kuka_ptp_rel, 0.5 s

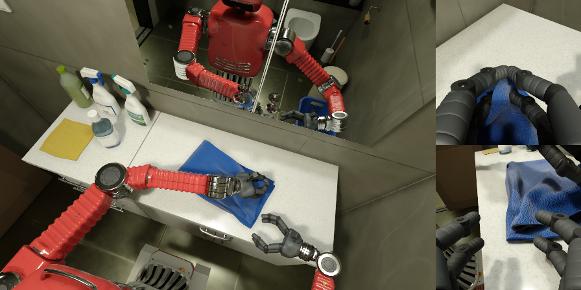R joints 8 60 16 100 -50 84 -151, 449 -355 57, 20 93 -31, 96 -24 -11, 65, tips 18 -41 147, 18 40 147, -18 40 147, -18 -40 147. L joints 99 -9 -89 70 -119 41 -54, 603 -321 92, 46 -69 -56, -83 -56 0, 0, tips 19 4 147, 18 -6 148, -18 -8 148, -18 7 148. Torso joints 314. Camera 257 -206 922, 48 11 -87, 32 -95 5

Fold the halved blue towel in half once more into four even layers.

R: PTP_REL {A1 9.76, A2 -0.95, A3 -6.18, A4 -13.03, A5 2.07, A6 6.24, A7 -5.78}
R: GRIP(73.0)
R: SET_thumb({thumb_x 0.0, thumb_y -5.7, thumb_z 0.0})
R: SET_index({index_x 0.0, index_y 5.2, index_z 0.0})
R: SET_middle({middle_x 0.0, middle_y 5.2, middle_z 0.0})
R: SET_ring({ring_x 0.0, ring_y -5.3, ring_z 0.0})
